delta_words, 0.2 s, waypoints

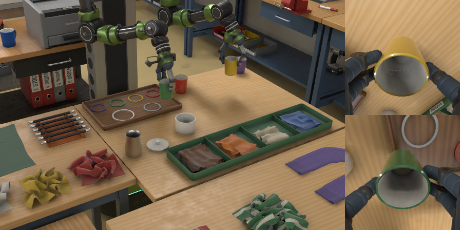R -11 873 1752, 6 100 3, -44 0 90, 51, tips 0 -35 145, 12 34 146, -12 33 146. L 279 842 1928, -3 100 -6, 87 0 -49, 52, tips 0 35 145, 12 -34 147, -12 -34 147. Base. Camera 1003, 1 50 86, 100 -1 0

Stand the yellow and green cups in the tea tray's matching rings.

R left 70 tipaway 0 close 14t500513498i500488498m500490499 L left 90 near 30 cw 9 close 15t500487498i500512498m500510499 B501500500
